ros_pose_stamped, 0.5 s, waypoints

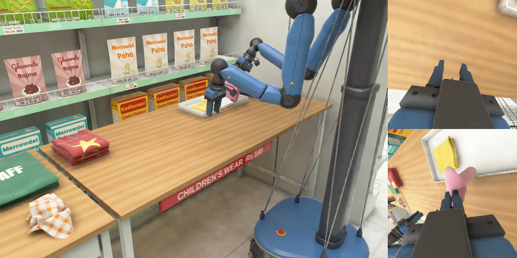R 550 -30 986, 24 50 -83, -6 -85 -53, 9. L 396 343 933, 21 -7 -98, -3 -100 7, 40. Base. Camera -518 1423 1454, 64 -66 -40, -72 -69 -1
right_pose: {position: {x: 0.5495, y: -0.0300, z: 0.9864}, orientation: {x: -0.954, y: 0.063, z: -0.109, w: 0.271}}
right_gripper: {position: 0.0085}
left_pose: {position: {x: 0.3959, y: 0.3433, z: 0.9327}, orientation: {x: 0.994, y: -0.012, z: 0.105, w: 0.036}}
left_gripper: {position: 0.0404}
base: {forward: 0.0000, left: 0.0000, turn_left: 0.000}

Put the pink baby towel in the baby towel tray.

right_pose: {position: {x: 0.6555, y: -0.0437, z: 0.9711}, orientation: {x: -0.958, y: 0.049, z: -0.056, w: 0.276}}
right_gripper: {position: 0.0002}
left_pose: {position: {x: 0.3957, y: 0.3433, z: 0.9327}, orientation: {x: 0.994, y: -0.012, z: 0.105, w: 0.036}}
base: {forward: 0.0000, left: 0.0001, turn_left: 0.000}
